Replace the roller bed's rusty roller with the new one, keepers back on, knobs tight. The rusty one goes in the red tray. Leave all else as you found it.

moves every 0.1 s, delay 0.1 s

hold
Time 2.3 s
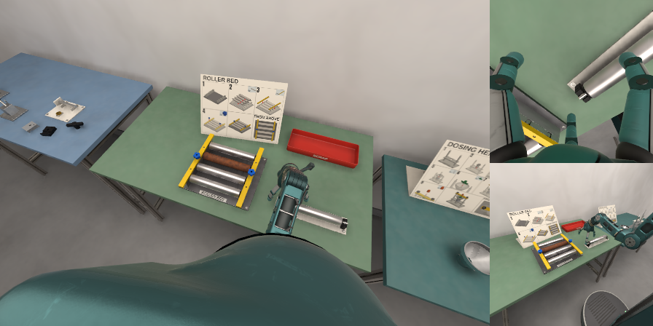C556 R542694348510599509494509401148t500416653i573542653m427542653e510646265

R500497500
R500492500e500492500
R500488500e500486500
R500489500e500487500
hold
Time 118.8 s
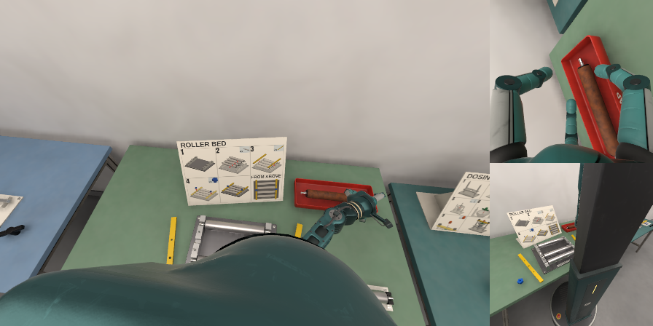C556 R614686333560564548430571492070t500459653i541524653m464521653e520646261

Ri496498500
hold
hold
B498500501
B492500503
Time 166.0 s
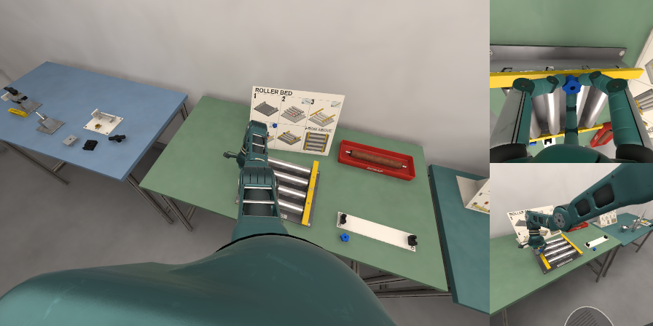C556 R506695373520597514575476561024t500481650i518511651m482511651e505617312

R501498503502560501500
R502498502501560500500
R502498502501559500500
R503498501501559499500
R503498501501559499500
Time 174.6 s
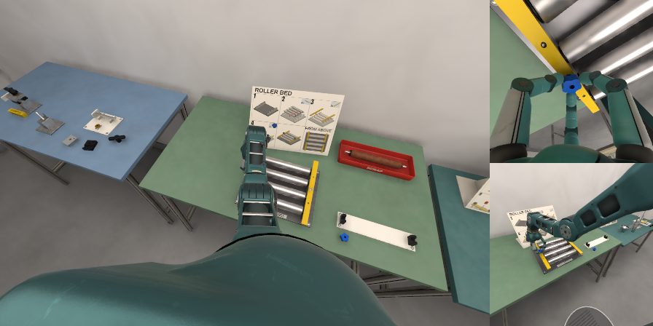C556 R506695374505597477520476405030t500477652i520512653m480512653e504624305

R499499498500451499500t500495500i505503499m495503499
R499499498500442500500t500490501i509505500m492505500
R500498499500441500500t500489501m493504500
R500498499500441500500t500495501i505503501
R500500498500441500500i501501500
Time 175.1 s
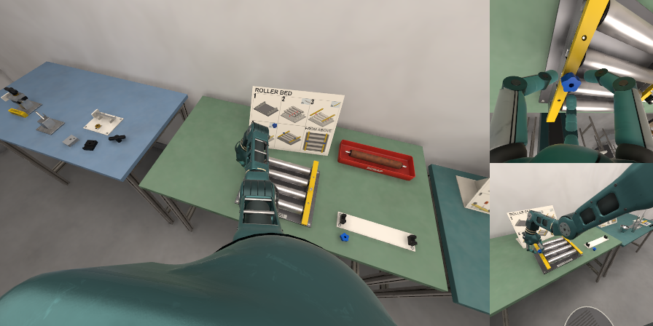C556 R506694373523597491589476462048t500467652i528516652m473516652e505623307

R501500499500441500500
R501500499499441500500
R501500499499441500500
R501499499500441500500
R501499499500442500500
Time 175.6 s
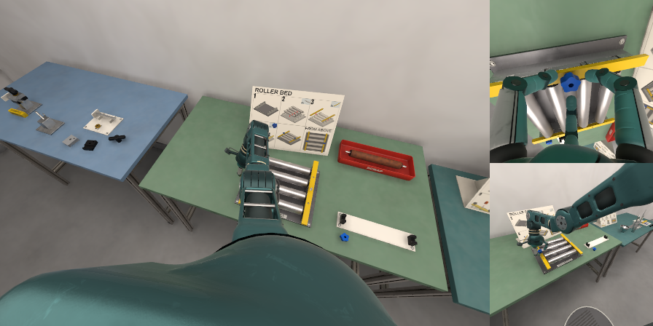C556 R506695373518597516573475564049t500467653i528516652m472516652e505618311

R501500499499442500500
R501500499499441500500
R501499500500441500500
R501500500500441500500
R500500500500441499500
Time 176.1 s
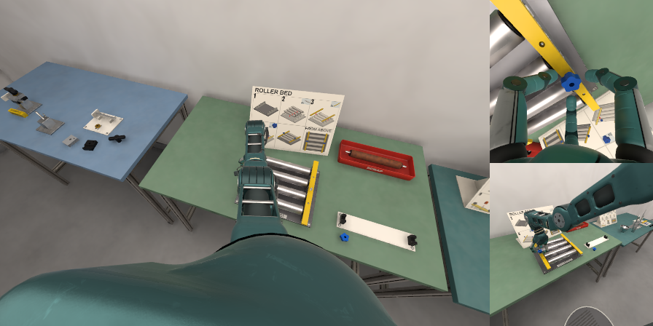C556 R507694373493597523475475594049t500467653i528516652m472516652e504616313

R500499501501441499500
R501500501500441500500
R501501501500441500500
R500500502500441500500
R499500501501441499500
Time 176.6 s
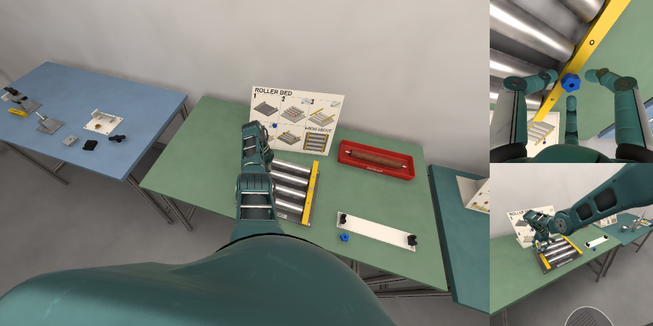C556 R507694373475597504405475518049t500467653i528516652m472516652e503619310

R499500501501441500500
R499501501500441500500
R499501501501441500500
R499502501501442500500
R500502501501446500500
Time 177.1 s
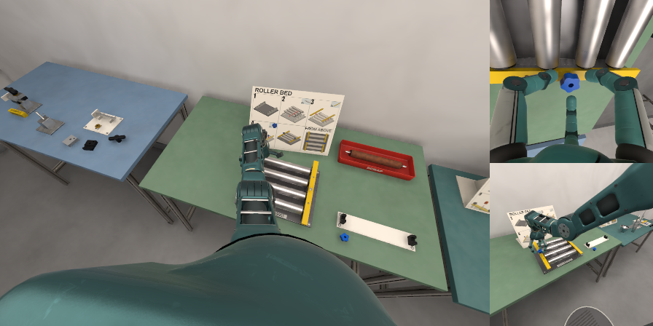C556 R506695373485597480443475422049t500467653i528516652m472516652e503623306

R500501501501466500500
hold
R501500499500498500500
R501500499500500500500
R500500500
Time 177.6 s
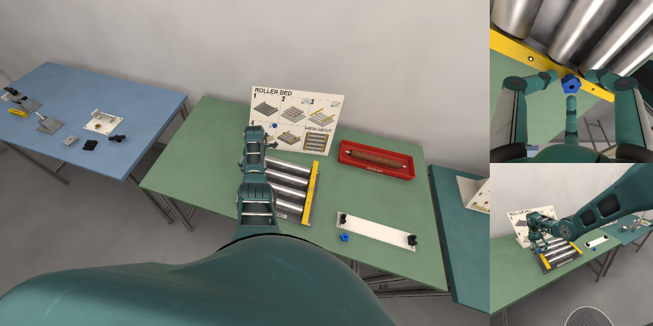C556 R506695374495597476480476405049t500467653i528516652m472516652e504624305

Rt500503500i498499500m502499500
Rt500509500i493496500m507496500
R500500500500502500500t500512500i490494500m510494500
R500500500500507500500t500512500i490494500m510494500
R500500500500514500500t500505500i496497500m506497500
R501500499500532500500t500502499m501500500
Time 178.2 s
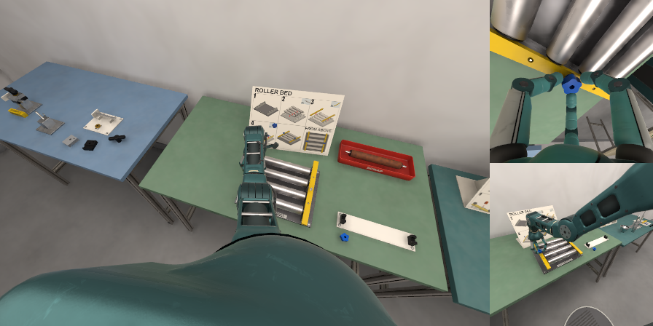C556 R506695374493597477475476406030t500477653i520512653m479512653e504624305

R502500498499550500500t500515493i483490491m517490491
R501500498499557500500t500527485i468482478m531482478
R501500498500559500500t500534478i462478468m539478468
R500499498500559500500
R499499498500559500500t500534478i461478467m540477466
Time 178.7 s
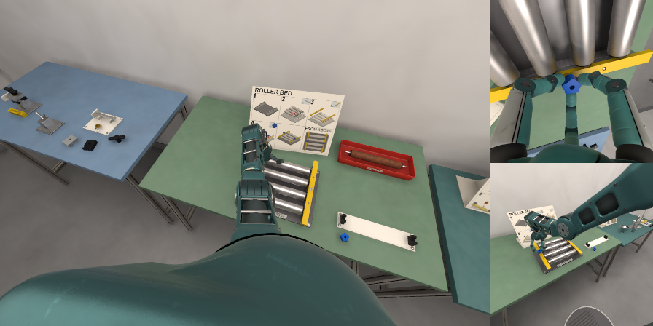C556 R507695373477597490412475459025t500480652i518510652m481511652e503623307

R499499498499559500500i460477465m541476464
R498499499499559500500
R498498499500559500500i460477464
R498498499500558501500
R498499500500558501500
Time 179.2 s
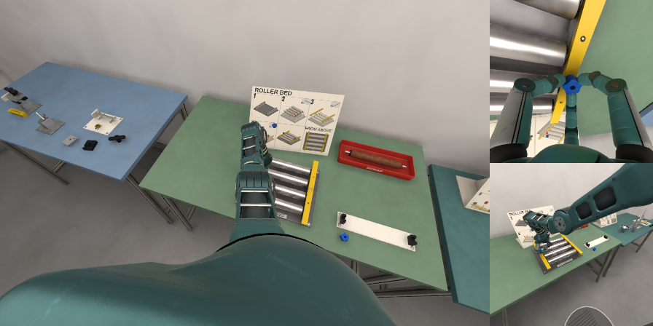C556 R507696373482597516425476562025t500481651i518510652m481511652e503618311

R498499501500559501500
R498498501500560501500
R498498502500559501500
R498499503501559501500
R499499503501559501500
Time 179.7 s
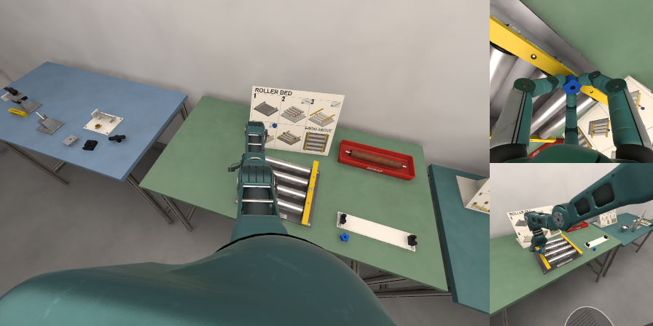C556 R506696373506597523522476595025t500481651i518510652m481511652e504615313

R500498503501559501500
R500499503501559500500
R501499503501559500500
R501498503502559500500
R502498502502560500500
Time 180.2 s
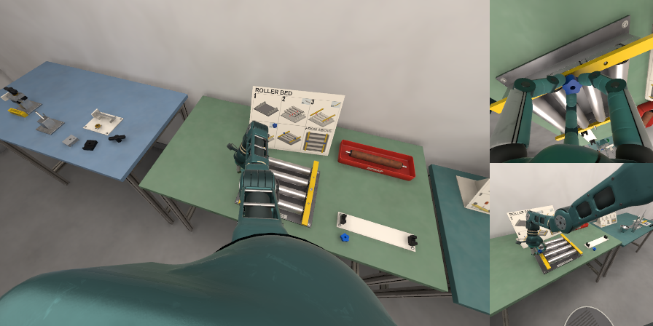C556 R506696373524597504594476522025t500481651i518510652m481511652e506618310

R502499502501559500500
R503499502501559500500
R503498501501560499500
R503498500501560499500
R503499500501555499500
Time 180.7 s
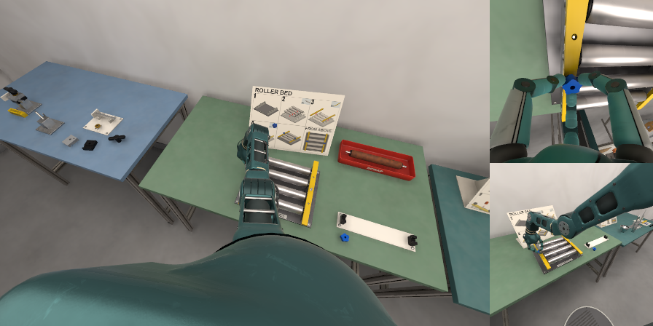C556 R506696373514597480561475425025t500480651i518510652m481511652e505622306

R502498500501534499500
R501498499
R501498499501502499500t500533479i459478464m541477463
hold
hold
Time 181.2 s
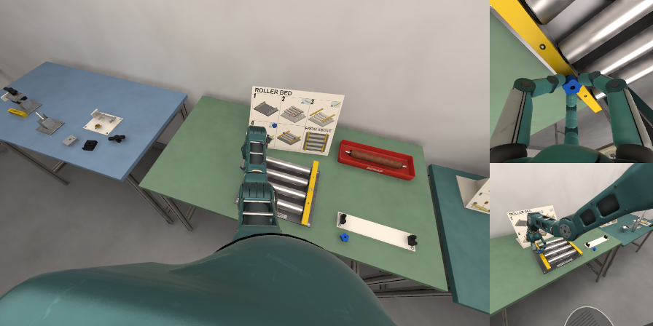C556 R506696373502597476514476404025t500481651i518510652m481511652e504624305

R500498499500499499500t500526486i467482476m534481475
R500498499500498499500t500509496i487493494m513493494
R500498499500494500500t500499500i500500501m500500501
R500499499500487500500t500499500i501500500m499500500
R500499499500469499500t500499499i501501499m499501499
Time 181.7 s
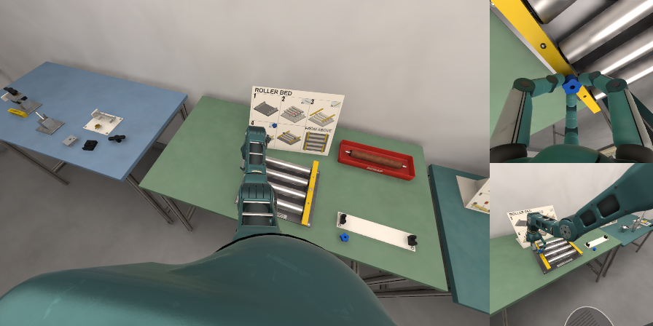C556 R506696374504597477518476405027t500479652i519511652m480511652e504624305

R499498498500451499500t500499499i501501499m499501499
R498498498499442500500t500496499i505503499m496503499
R499498499500440500500t500492500i508505500m493504500
R500499499500441501500t500490500i508505500
R500500498500442500500t500494501i505503501
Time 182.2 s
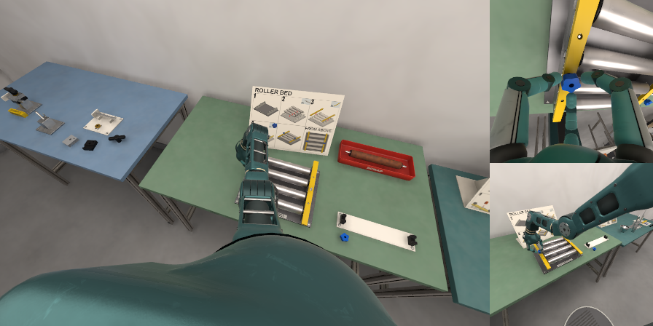C556 R506695373522597488584475452038t500473652i523514652m476514652e505623307

R500499499500441500500t500499501
R501500499499441500500
R501500499499441500500t500501500
R501500499500441500500
R501499499500441500500
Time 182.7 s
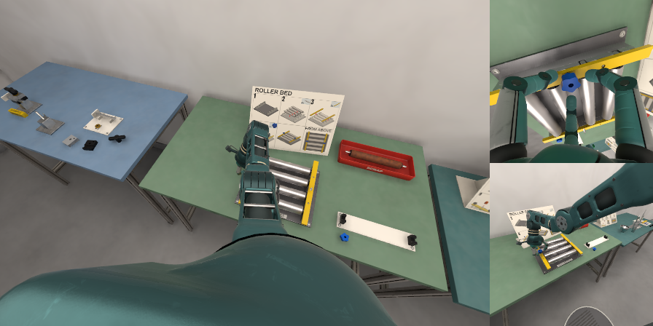C556 R506695373520597514580475555048t500468653i529517652m472516652e505618311

R501499499499441500500
R501500499499441500500
R501500500500441500500
R501500500500441500500
R501499501500441499500
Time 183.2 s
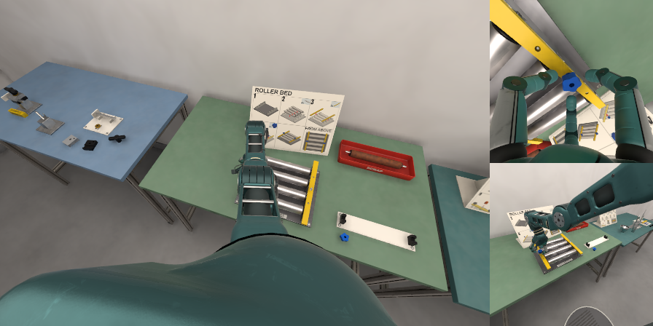C556 R506695373496597524486475596048t500468652i529517652m472516652e504616313

R501499501500441499500
R500500501500441500500
R500501501500441500500
R500500501501441500500
R500500502501441499500
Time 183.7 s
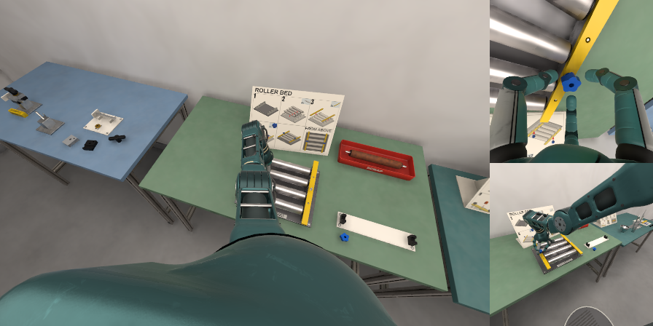C556 R506695373476597507407475529048t500468652i529517652m472516652e503619310

R500500501500441499500
R499500501500441500500
R499502501501441500500
R499502501501441500500
R499502501501446500500
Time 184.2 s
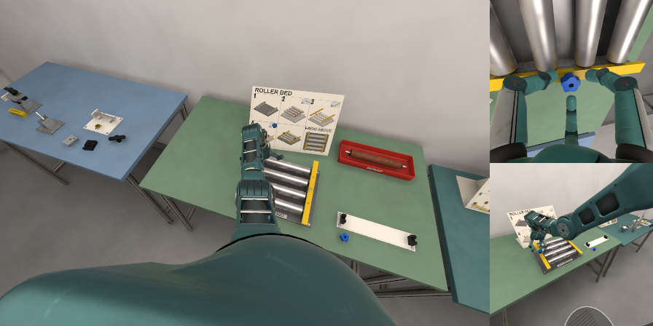C556 R506695374483597482434475429048t500468652i529517652m472516652e503623306

R500501500501466500500
R501500500
hold
hold
hold
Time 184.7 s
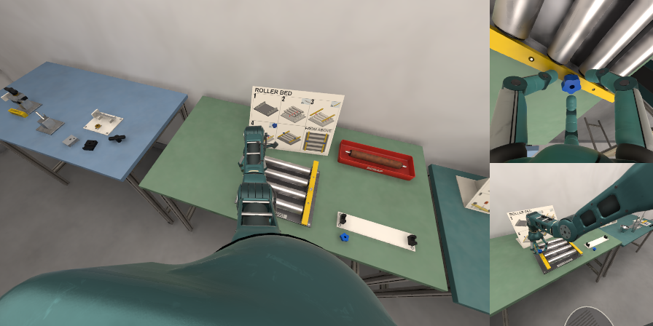C556 R506695374495597477479476405048t500468652i529517652m472516652e504624305

hold
R500500499
hold
R500500499
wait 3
Rt500505500i495497500m504498500
R500500501t500511500i490494500m509495500
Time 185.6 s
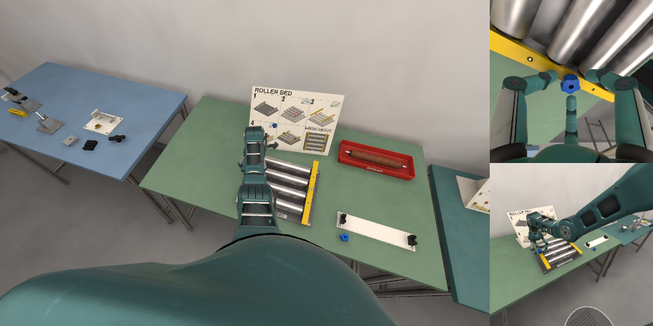C556 R506695373494597477479476405048t500468652i529516652m472516652e504625305

R500500501500506500500t500512500i489494500m509495500
R500500500499514500500t500511500i490494500m510494500
R501500499499532500500t500508497i489494495m510494496
R501500498500549500500t500521488i474485482m526485483
R501501497500557499500t500532478i462478467m538478468
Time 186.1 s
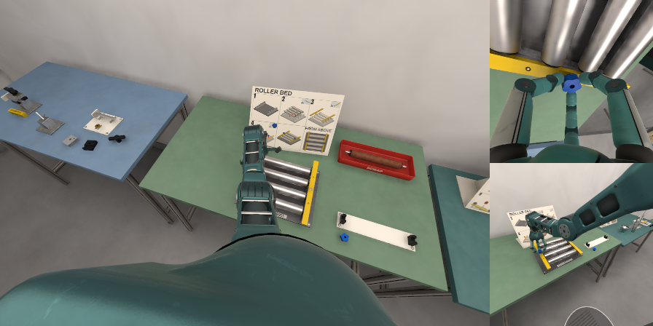C556 R506695373486597479447475419028t500478653i519511653m480511653e503624306

R501500498500558499500t500531480i464479470m536479470
R500499498500559500500t500532479i462478467m538478467
R499498497500559500500i461477466m539478466
R499498498499558500500
R498499498499557501500
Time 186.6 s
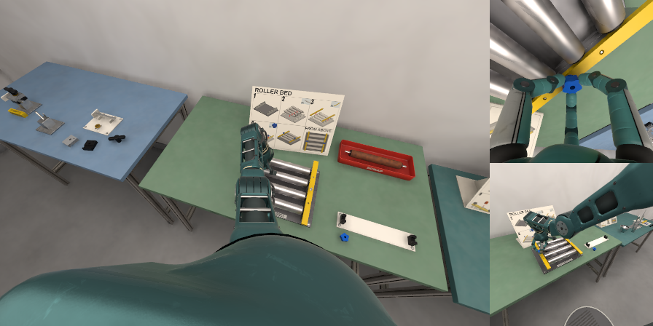C556 R506696373476597503404476511025t500480651i518510652m481511651e502621308

R498498499500558501500
R498498499500558500500
R498498500500558500500
R498498500500558501500
R498498501500558501500
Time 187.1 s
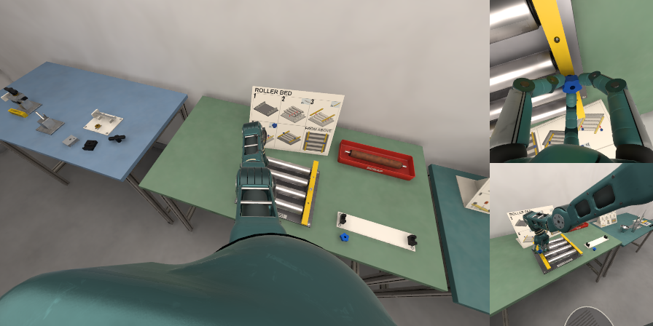C556 R506696373492597523466476591024t500480651i518510652m481511651e503617312

R498498501500558501500
R498498502501559501500
R499498502501558500500
R499498502501559500500
R500499503501557500500
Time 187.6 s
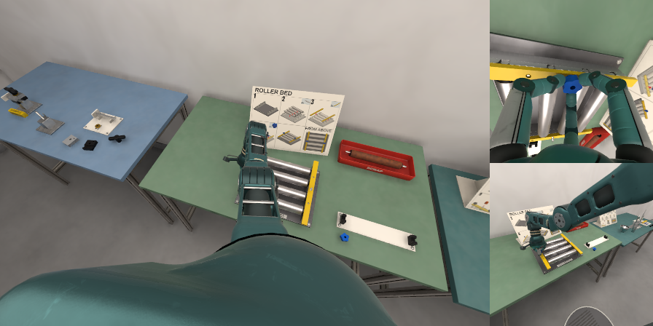C556 R506696373517597517565476572024t500481650i518511652m481511651e505616312

R501499502501547501500t500529482i460478465m540477465
R502498502501535501500
R502499501501525500500
R503499500501518499500t500527483i460478465m541477463
R503499500501511499500
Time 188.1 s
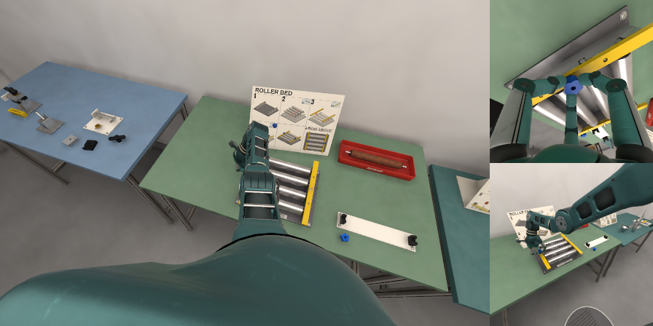C556 R505696373523597503596476517024t500483649i518511652m480511652e505619310

hold
Ri460478465m541477463
Ri460479465m542477463
Rt500521488i467483476m534481475
R504499499501504499500t500507497i487493494m513493494
Rt500499500i500500501m500500501
R504498498t500499500i501501500m499500500
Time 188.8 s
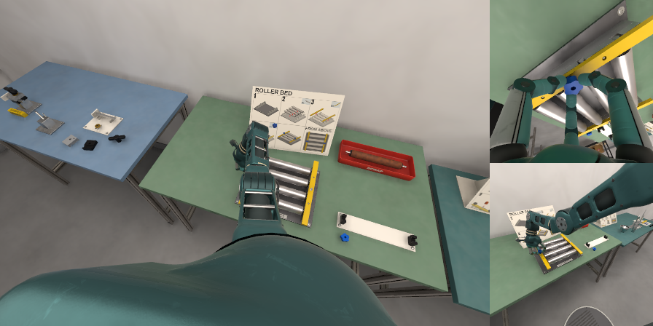C556 R505696373524597503596476512025t500482650i518510652m479512652e506619310

R504498498500503499500t500498500i502501500
R503494498t500499499i502501499m499500499
R503487498501500500500t500495499i505503499m496503499
R507483495506495502500t500487501i511506500m491505500
R511481492511490503500t500479502i515509501m487508500
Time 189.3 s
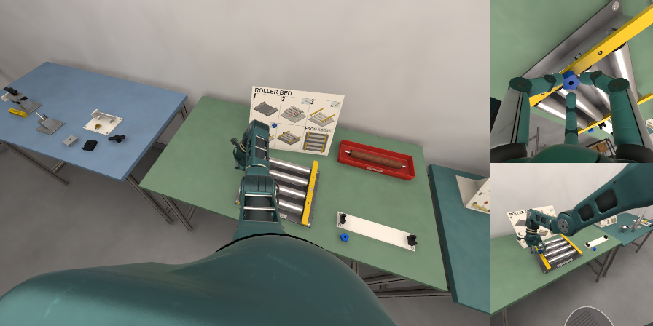C556 R506692373524597503597476509033t500477650i521512652m477513652e505621308

R515484487517485502500t500480502i516509501m485509500
R520489482522480499500t500488501
R523492479525477497500
R527491476527473490500
R533490471528470480500t500499500
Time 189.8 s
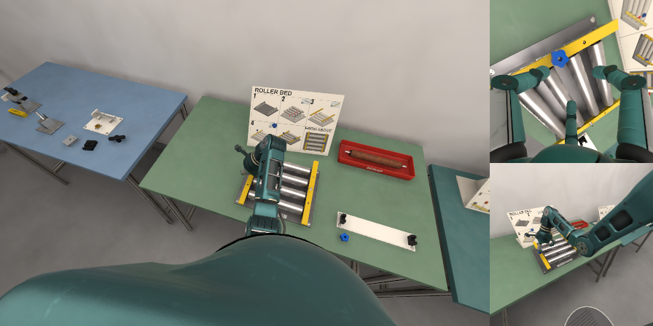C556 R514684367515590541591471529074t500455652i539523653m460523652e509639285

R538489467520470471500
R542489466509471463500
R543492467497474459500
R544496466489476457500
R544500467484477458500
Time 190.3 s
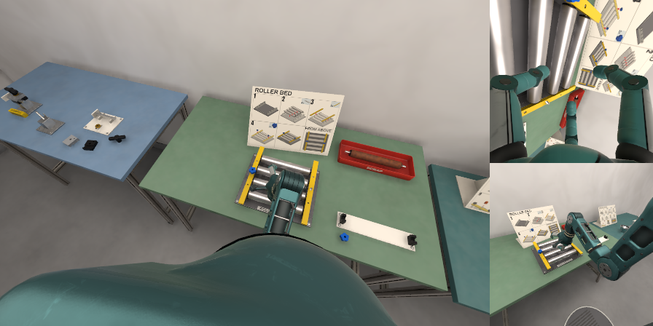C556 R535677351523564573536425555076t500454652i540523653m460523652e507648260

R544503467481478458500
R544507466478478459500
R543511466476478460500
R543516466474478462500
R543519467472478464500
